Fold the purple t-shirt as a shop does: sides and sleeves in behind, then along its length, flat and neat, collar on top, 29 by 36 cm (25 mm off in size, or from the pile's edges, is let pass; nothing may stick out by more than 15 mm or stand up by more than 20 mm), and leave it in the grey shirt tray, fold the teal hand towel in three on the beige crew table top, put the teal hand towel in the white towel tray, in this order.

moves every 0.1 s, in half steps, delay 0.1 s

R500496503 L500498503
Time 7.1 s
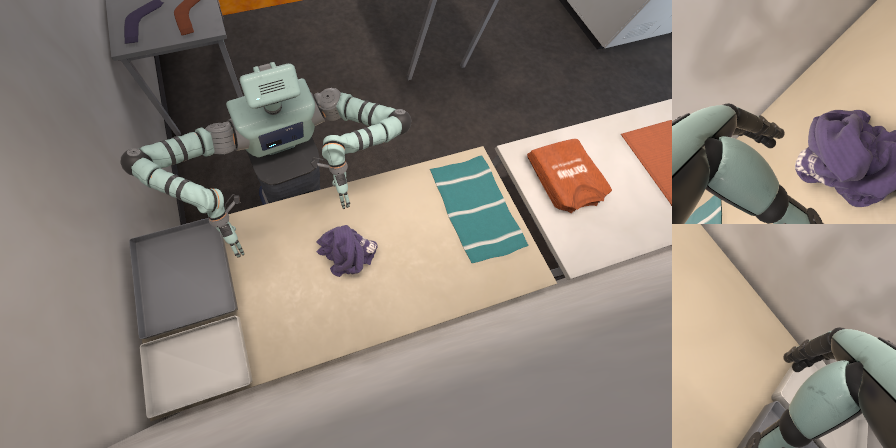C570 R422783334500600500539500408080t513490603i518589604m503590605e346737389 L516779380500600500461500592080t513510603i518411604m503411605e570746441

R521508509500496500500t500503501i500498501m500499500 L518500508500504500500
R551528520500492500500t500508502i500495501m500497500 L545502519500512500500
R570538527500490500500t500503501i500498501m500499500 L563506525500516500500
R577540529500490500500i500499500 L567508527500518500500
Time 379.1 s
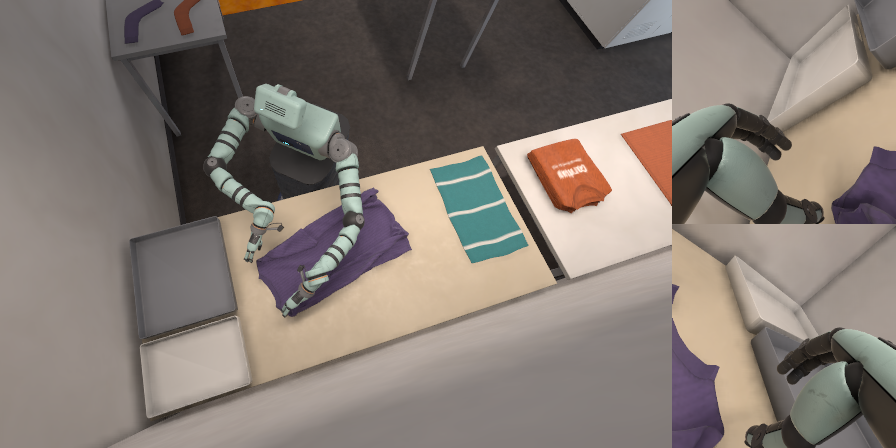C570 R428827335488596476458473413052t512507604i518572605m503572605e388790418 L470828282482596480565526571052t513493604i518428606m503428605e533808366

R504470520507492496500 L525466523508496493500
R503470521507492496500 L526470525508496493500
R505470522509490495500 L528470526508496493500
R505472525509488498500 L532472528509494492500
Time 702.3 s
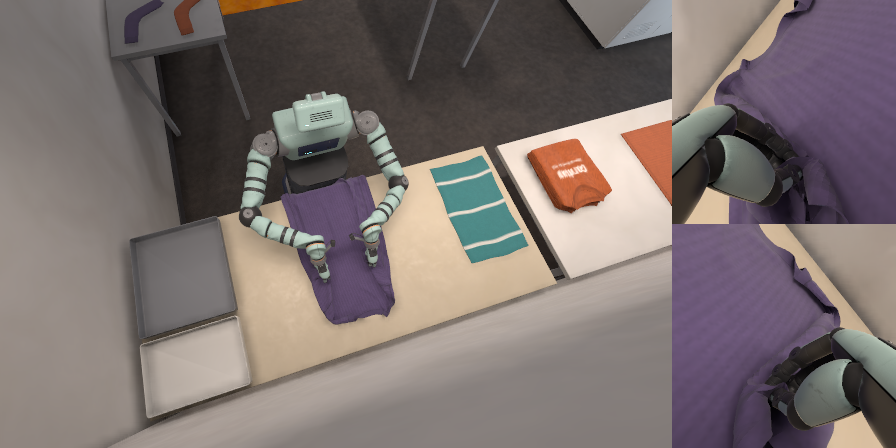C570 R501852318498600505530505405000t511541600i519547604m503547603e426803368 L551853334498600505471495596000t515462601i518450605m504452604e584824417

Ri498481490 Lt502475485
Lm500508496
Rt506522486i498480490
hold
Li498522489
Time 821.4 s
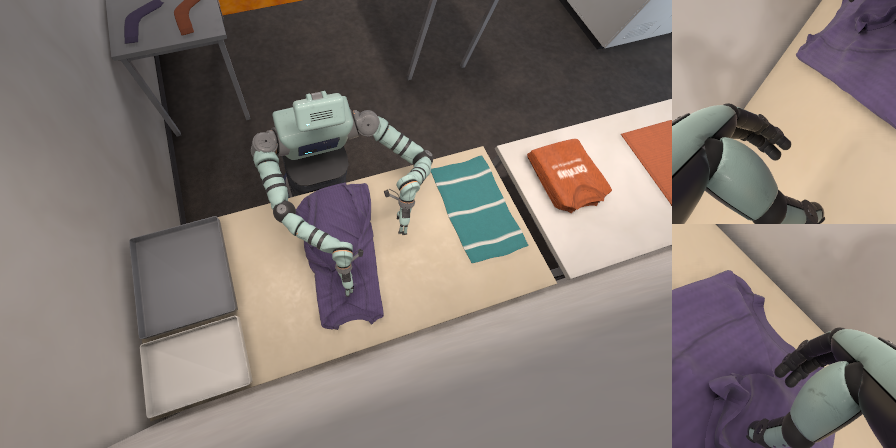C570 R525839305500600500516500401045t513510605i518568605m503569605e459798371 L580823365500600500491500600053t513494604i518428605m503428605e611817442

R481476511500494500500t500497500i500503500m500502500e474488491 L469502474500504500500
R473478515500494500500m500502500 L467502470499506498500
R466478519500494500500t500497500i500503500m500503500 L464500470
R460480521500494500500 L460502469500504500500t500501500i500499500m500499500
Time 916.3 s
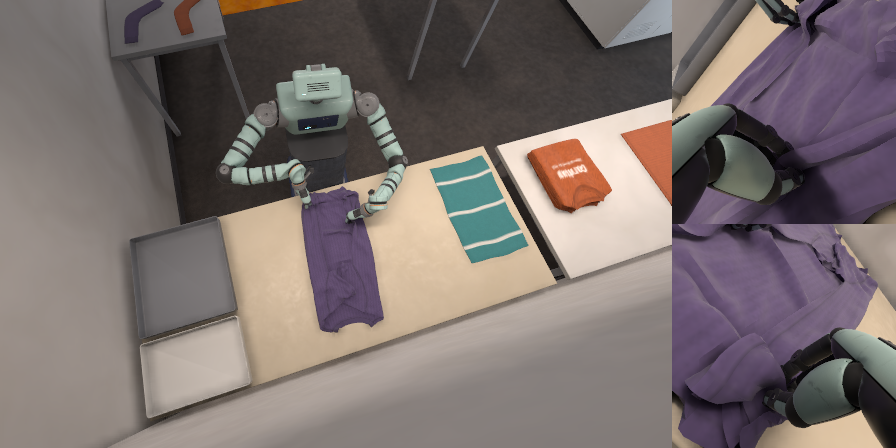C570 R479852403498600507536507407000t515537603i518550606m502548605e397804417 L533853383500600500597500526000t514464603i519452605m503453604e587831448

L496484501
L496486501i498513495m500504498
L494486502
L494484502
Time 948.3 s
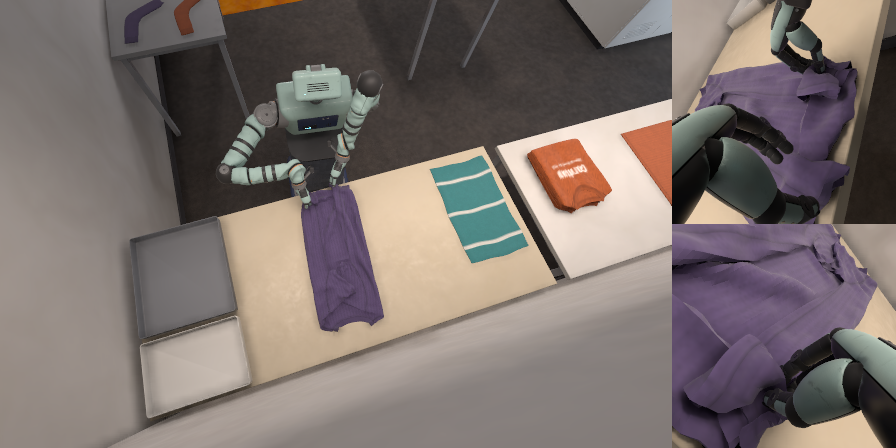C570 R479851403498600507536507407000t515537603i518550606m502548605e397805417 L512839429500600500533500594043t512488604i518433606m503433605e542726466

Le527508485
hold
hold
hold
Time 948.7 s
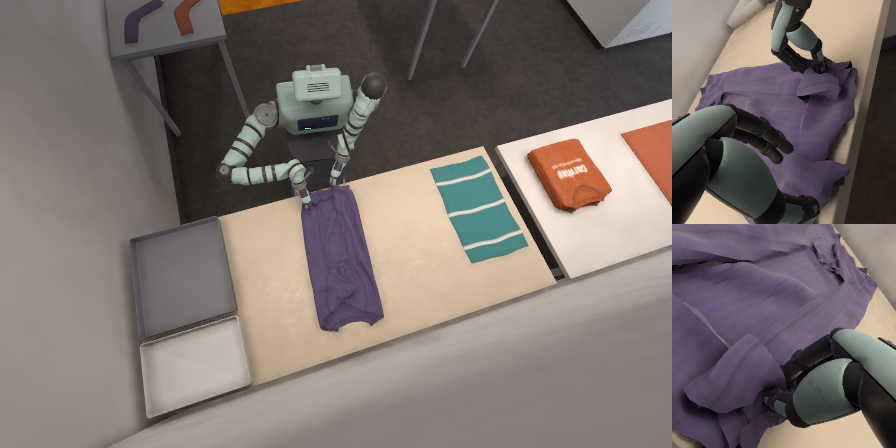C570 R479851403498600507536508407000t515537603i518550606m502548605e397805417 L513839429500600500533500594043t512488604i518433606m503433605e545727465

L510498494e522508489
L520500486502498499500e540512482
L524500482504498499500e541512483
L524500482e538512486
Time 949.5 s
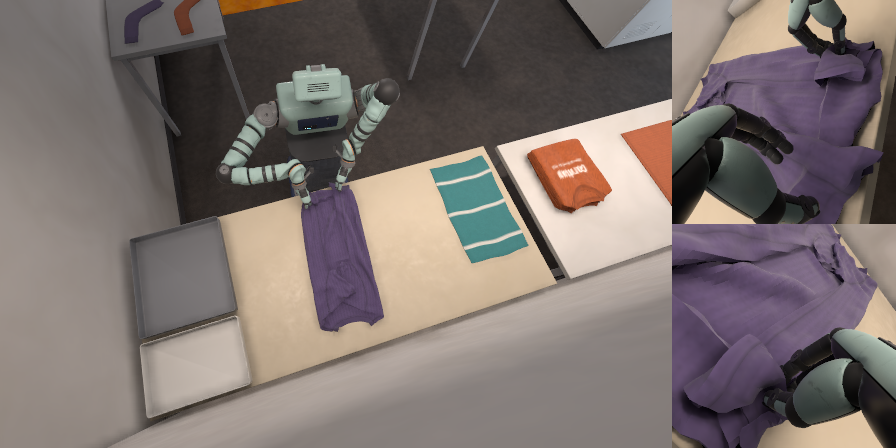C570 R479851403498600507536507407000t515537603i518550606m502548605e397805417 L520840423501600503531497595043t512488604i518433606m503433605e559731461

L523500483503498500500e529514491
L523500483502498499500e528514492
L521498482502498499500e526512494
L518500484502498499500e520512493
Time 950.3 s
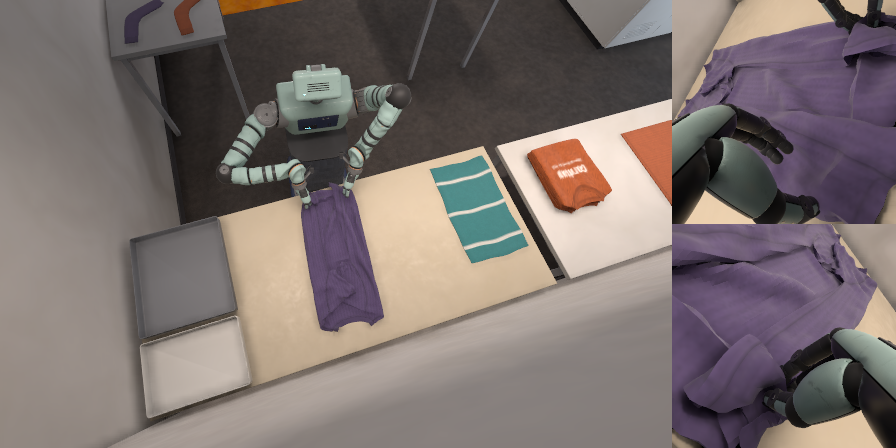C570 R479851403498600507536507407000t515537603i518550606m502548605e397805417 L527840417502600506529494595043t512488604i518433606m503433605e568734460

hold
L500496503e503504497
Le533520493
Le565542487
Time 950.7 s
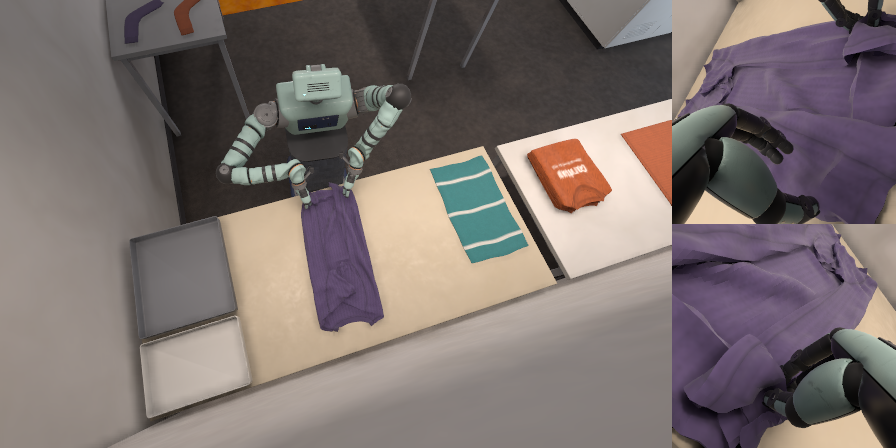C570 R479851403498600507536508407000t515537603i518550606m502548605e397805417 L527840416502600506529494595043t512488604i518433606m503433605e571735459

Le582558485
Le588572486
Le580580486
Le571586487
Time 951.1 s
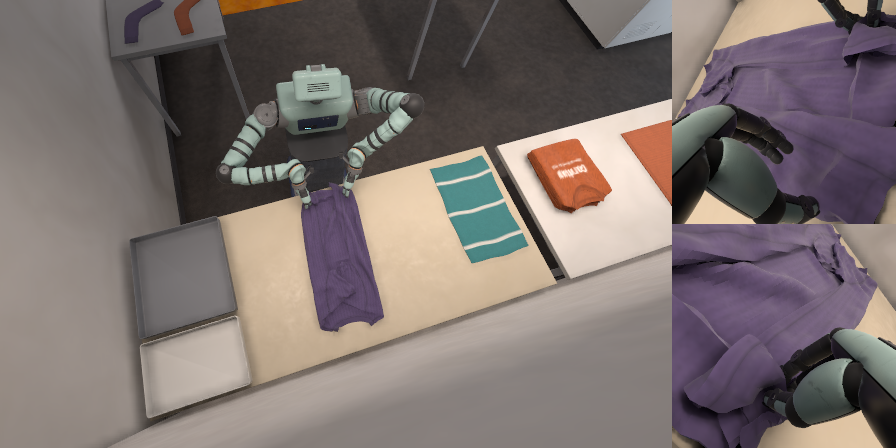C570 R479851403498600507536507407000t515537603i518550606m502548605e397805417 L527840417502600506529494595043t512488604i518433606m503433605e589750457

Le562588489
Le556592492
Le546596489
Le536596493
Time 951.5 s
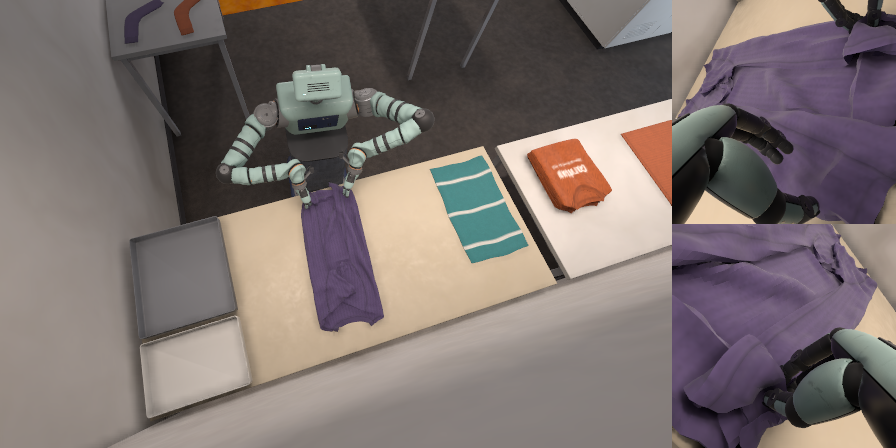C570 R479851403498600507536507407000t515537603i518550606m502548605e397805417 L527840417502600506529493596043t512488604i518433606m503433605e601769455

L498500501500500500500e528596492
Le520600493
L497498503e512604495
Le505606496
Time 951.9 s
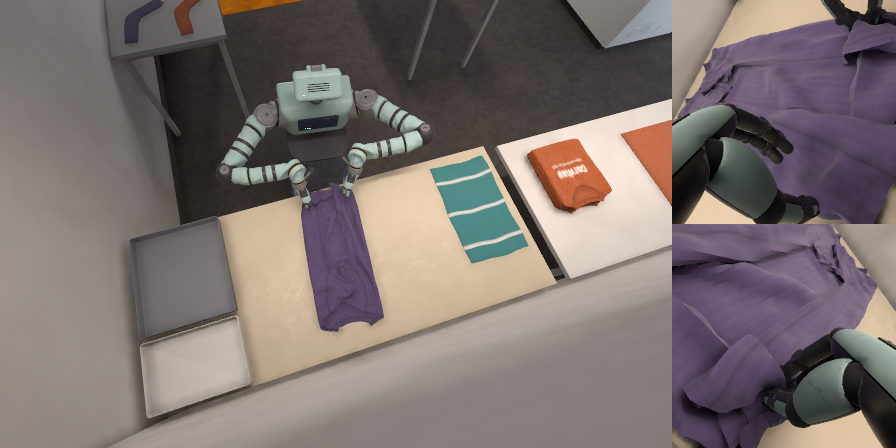C570 R479851403498600507536507407000t515537603i518550606m502548605e397804417 L528840416502600507529493595043t512488604i518433606m503433605e606791454

Le497582497
L498498501
hold
L497498503
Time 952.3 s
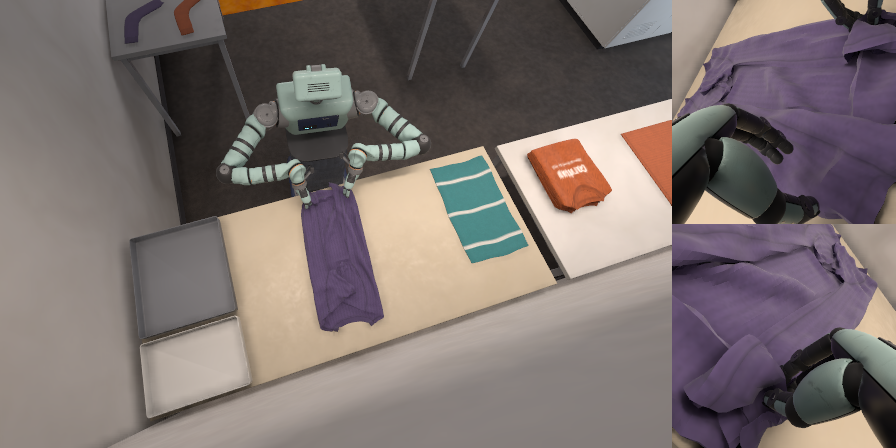C570 R479851403498600507536507407000t515537603i518550606m502548605e397804417 L528840416502600506529493595043t512488604i518433606m503433605e606801454

hold
L500498500500498500500
L499504490498492501500
L500510482496486501500
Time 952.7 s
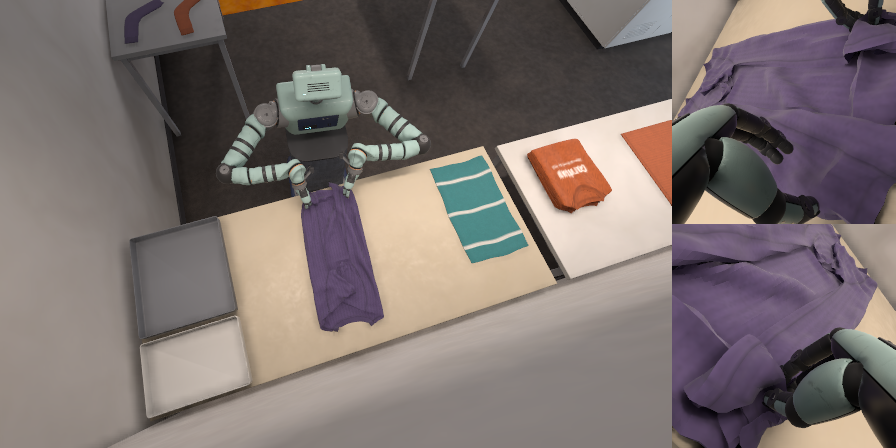C570 R479851403498600507536507407000t515537603i518550606m502548605e397805417 L528841416502600506528493596043t512488604i518433606m503433605e606801454

L502512480496484501500
L502512480497484500500
L500512482497484500500
L500512484496484501500
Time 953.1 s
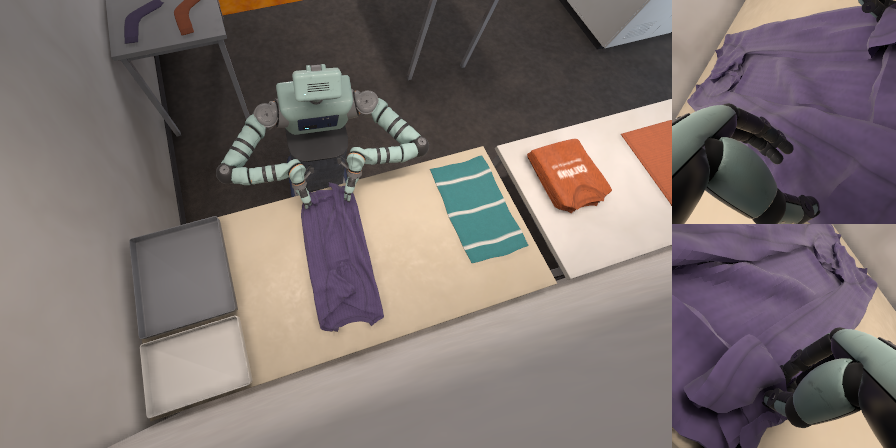C570 R479851403498600507536507407000t515537603i518550606m502548605e397805417 L528845410501600504514496599043t512488604i518433606m503433605e603803451

L502512487496484501500
L502512490496484501500
L499510493494484500500
L499510496494486500500
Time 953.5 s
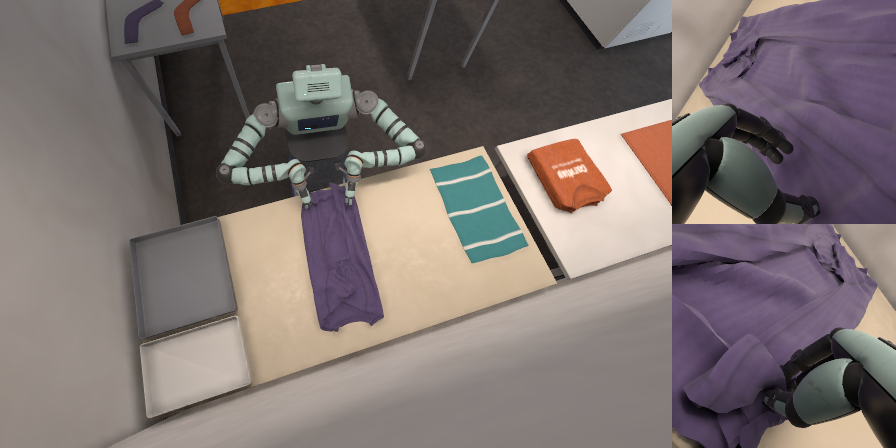C570 R479851403498600507536507407000t515537603i518550606m502548605e397805417 L528848408500600501503499600043t512488604i518433606m503433605e601805450

L499510498497492500500
L500510500500496500500
L501510502
L501510502500498500500
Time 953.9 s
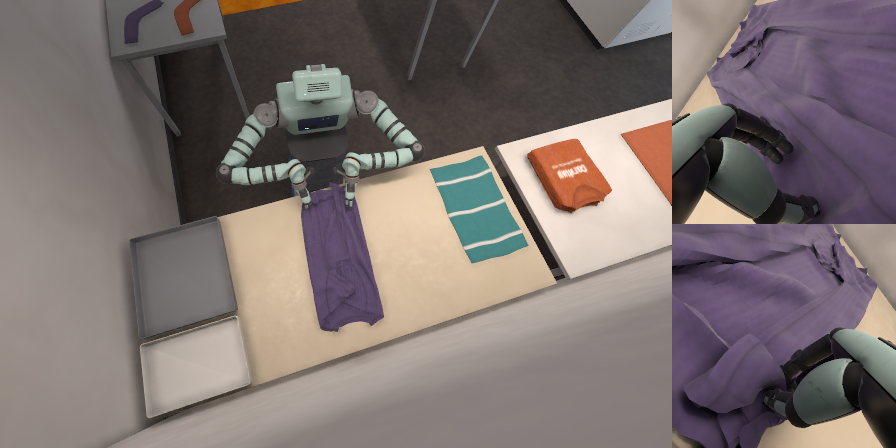C570 R479851403498600507536507407000t515537603i518550606m502548605e397805417 L528851407500600500497500600043t512488604i518433606m503433605e601807449

L498510501500496500500
L498510501
L501508502500498500500
L501508502
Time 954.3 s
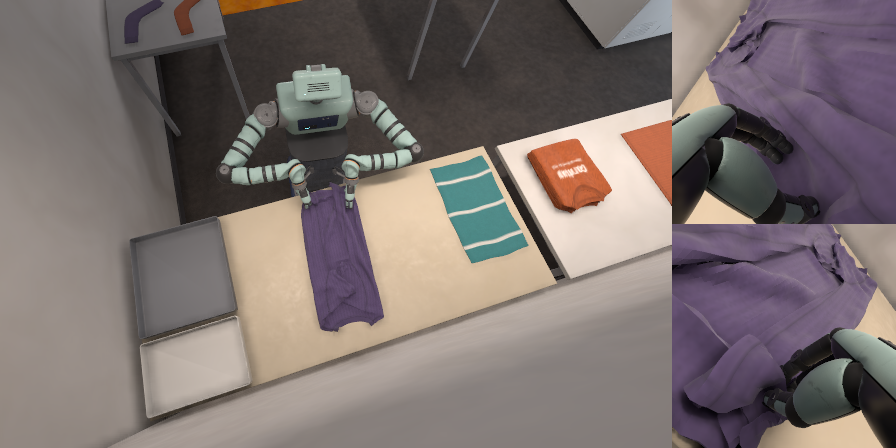C570 R479851403498600507536507407000t515537603i518550606m502548605e397805417 L528853407500600500495500600043t512488604i518433606m503433605e600809449

hold
hold
Lt501501500
Li500499499
B497500500
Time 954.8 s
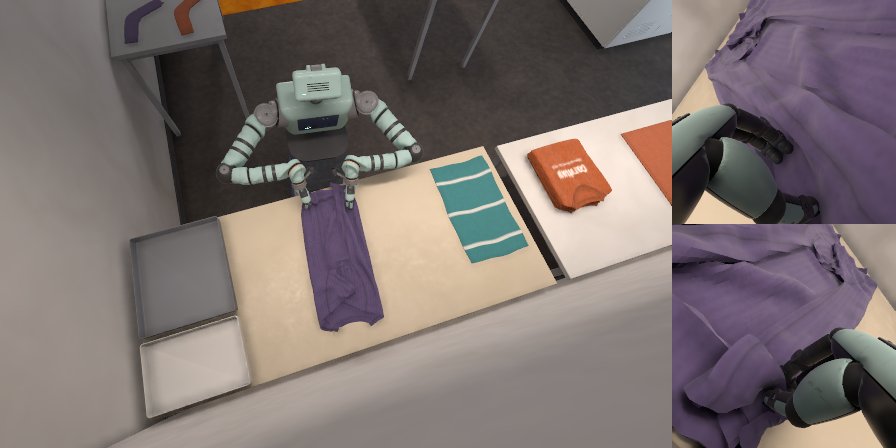C570 R479851403498600507536507407000t515537603i518550606m502548605e397805417 L528854406500600500495500600043t513489604i518433605m503433605e600810449

B487500500
B476500500
Lm501500500 B471500500
B477500500
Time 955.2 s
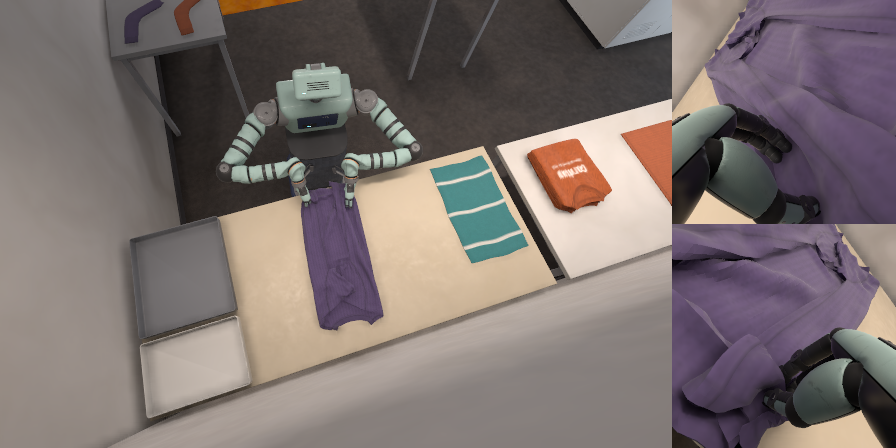C570 R478852410498600507536508407000t515537603i518550606m502548605e395804426 L527854413500600500495500600044t513489604i518431605m503432605e599810458

Li500501501
Lm500501500
hold
hold
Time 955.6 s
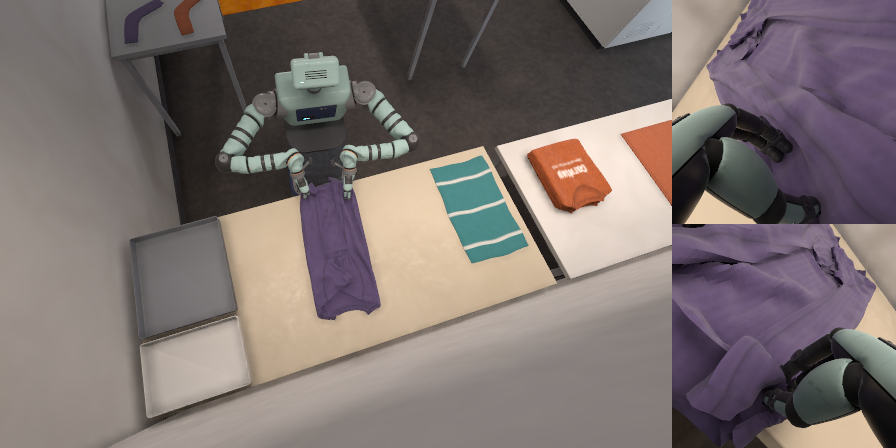C570 R477852414497600507536508407000t515537603i518550606m502548605e395805428 L526854417500600500495500600043t513489604i518434605m504433605e598810460

Lm499498501
Li500498500
hold
hold
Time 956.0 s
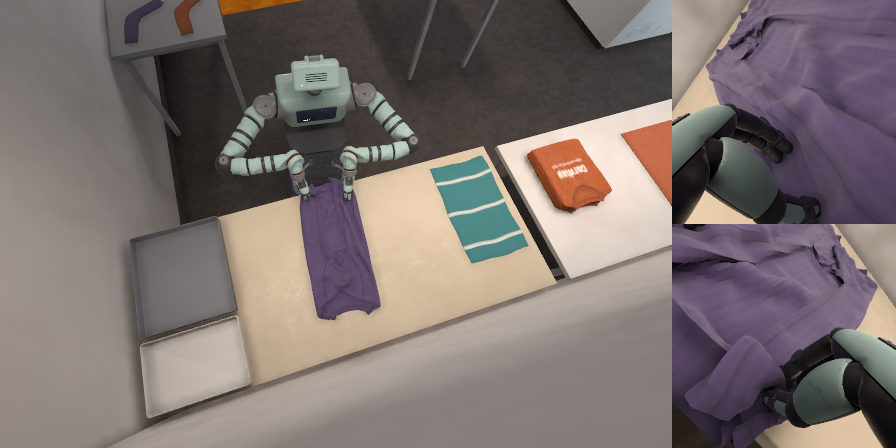C570 R477851415498600507536507407000t515537603i518550606m502548605e395805428 L526854418500600500495500600044t513489604i518432606m503432605e598810460

L500498500
hold
R500498506t502526485i498476488m502489494 L500496503t500501500i501498500m500498500
R498498510t500514494i498485494m502493497 L500492503
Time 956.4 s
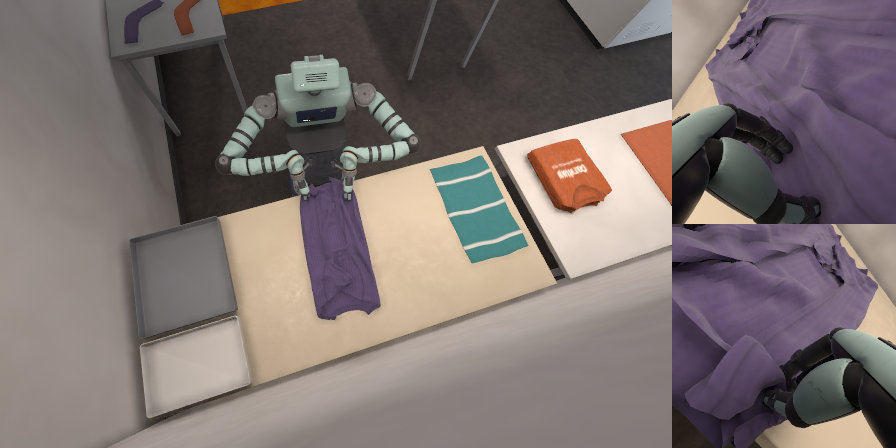C570 R477851415498600507536507407000t515537603i518550606m502548605e395805428 L526854418500600500495500600044t513489604i518432605m503432605e598810460

R498500513t498496500i499498498m501502499 L500490503t500502500i501497500m500497500
R499500511501500502500t498490501i500502499m501504499 L500488503t500501500i500498500
R499500511t498490501i501502499 L500488503t500502500
R499498511t498488501i501506500m500506500 L500488503
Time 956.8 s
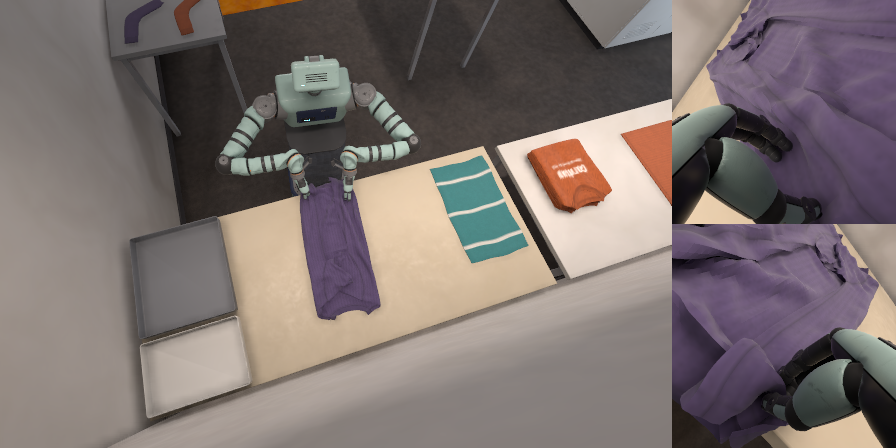C570 R477852417497600508536508407009t513529604i517551605m504551604e395805428 L526852418500600500495500600048t513491604i518430605m503430605e598808460

R499498508502500499500t499493501m500505501 L500486503t500502500i500499500m500499500
R500498506503500500500t500494500i500506500m500506500 L501486502
R500498506i500505500m500505500 L501488502t500502500i500498500m500498500
R500498506t500495500i500506500m500506500 L498486501
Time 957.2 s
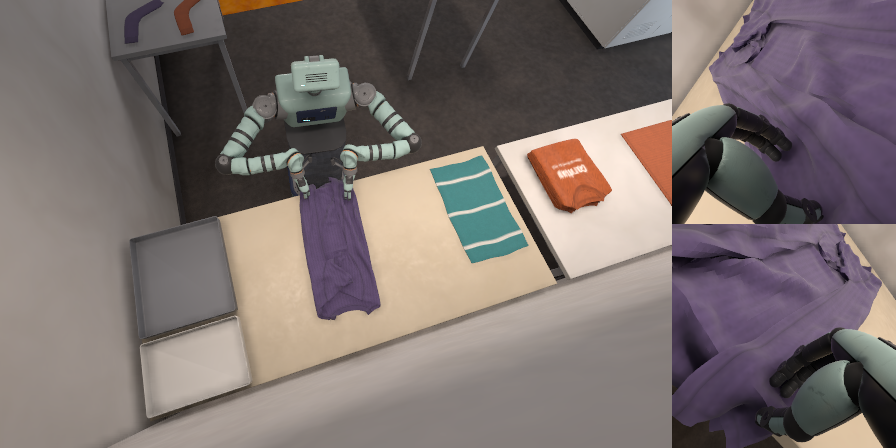C570 R477852418497600509536509407022t513521604i518557605m504557605e395804428 L527850418500600500495500600051t513492604i518429605m503429605e598807460

L498486501t500502500i500498500m500498500
Rt500494500i500505500m500505500 L500486503
R500498503501500502500i500504500m500504500 L500486503t500502500i500498500m500498500
Rt500494500i500506500m500506500 L501486502
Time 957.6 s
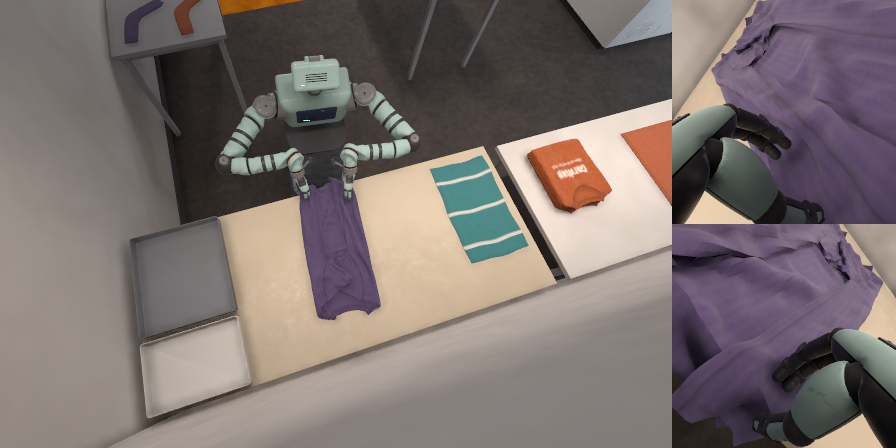C570 R476852418497600509536510407034t512516604i518563605m504563605e395804428 L527848418500600500495500600054t513494604i518427605m503427605e598805460

R500494503i500504500m500504500 L501484502t500503500i500497500m500497500
R501490502t500495500i500505500m500504500 L500484503
R500484500499500498500t500496500i500504500m500504500 L500484503t500504500i499497500m500497500
R500476497t500496500 L500484503
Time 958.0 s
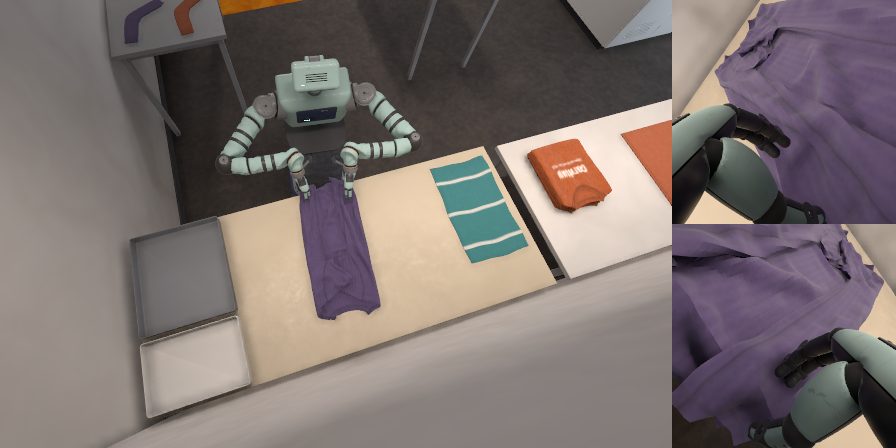C570 R477851419496599509536510407045t512511604i518568605m504568605e395803428 L527845418500600500495500600060t513497604i518424605m503424605e598803460

R500470494497500500500t500496500i500504500m500504500 L501484502t500503500i500497500m500497500
R502466493497500500500 L501484502t500502500
R502462493497500500500t501497500i500504500m500504500 L501482502t500503500i500497500m500497500
R501460492497500500500i500502500 L501482502
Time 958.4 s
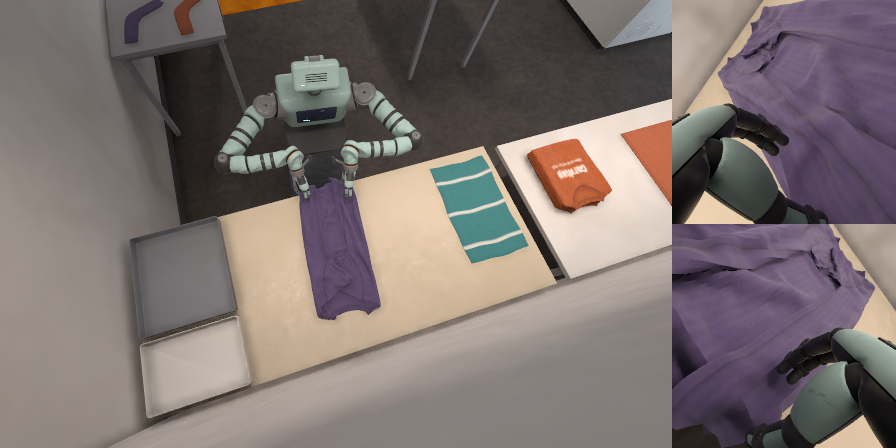C570 R477844417497600507536508407054t512506604i518573605m503573605e395799428 L527842418500600500495500600067t513501604i518421605m503421605e599800460

R502468493499500498500 L500486503
R502484499t500499500 L500492503
hold
hold
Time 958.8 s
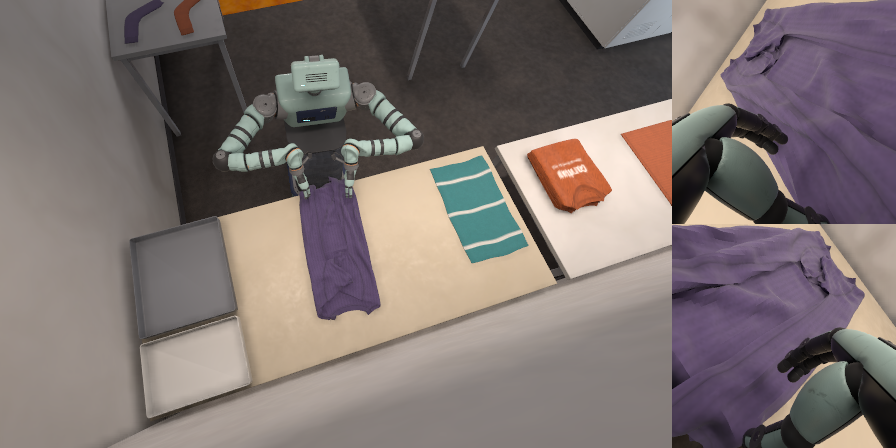C570 R477840415498600507536507407057t513505604i518574605m503575605e395796428 L527840418500600500495500600070t513502604i518419605m503420605e599799460

L500496503 B499500500
B493500500
R500496503 B481499500
B468498500
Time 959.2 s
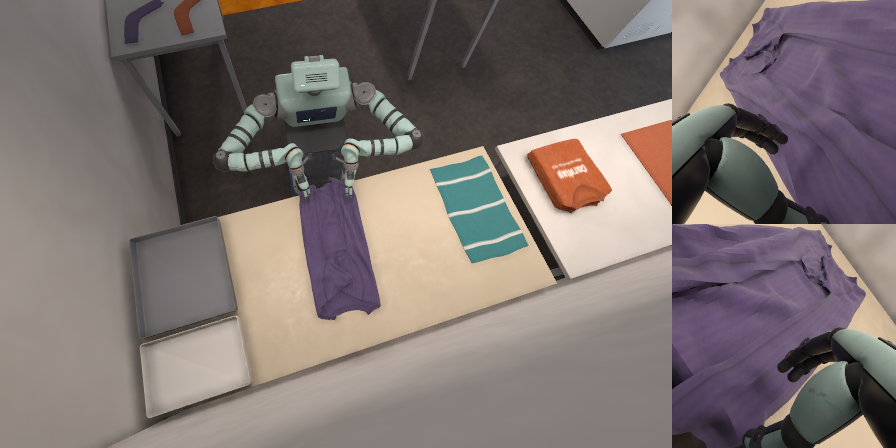C570 R476841420497600508536508407057t513505604i518574605m503575605e394796432 L526841422500600501495499600070t513502604i518419605m503419605e598799463

B457498500
B448498500
B442498500
B440497500
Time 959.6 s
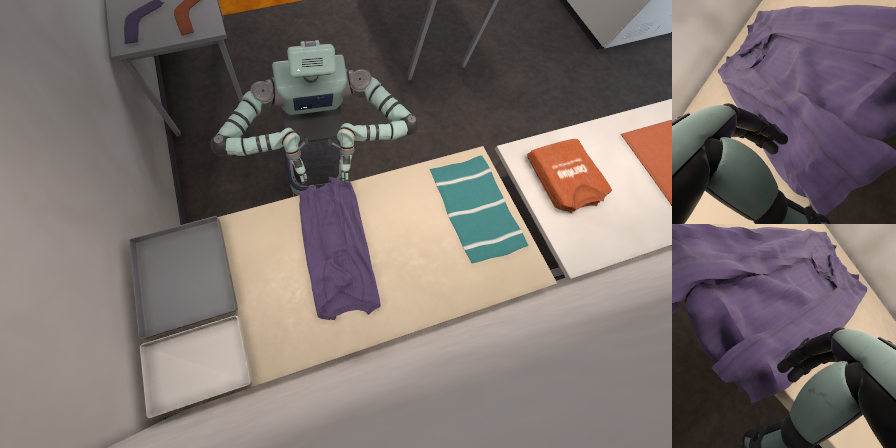C570 R471840445498600507536507407057t513505604i518574605m503575605e389796454 L521840447500600500495500600070t513502604i518419605m503419605e593799485

B442497501
B446498501
B453498500
B463498500
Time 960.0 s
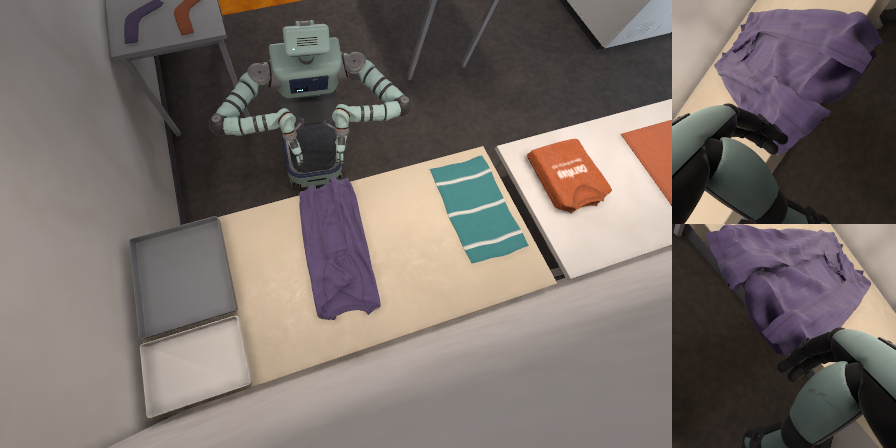C570 R466840467498600507536507407057t513505604i518574605m503575605e384796477 L516840469500600500495500600070t513502604i518419605m503419605e588799509

B475499500
B488499500
hold
L500500497
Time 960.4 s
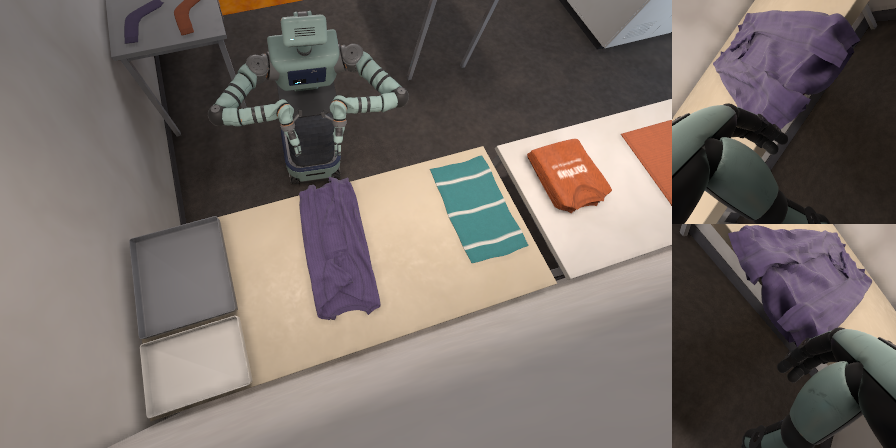C570 R465840471498600507536507407057t513505604i518574605m503575605e383796483 L515840473500600500495500600070t513502604i518419605m503419605e586800515

hold
hold
hold
hold
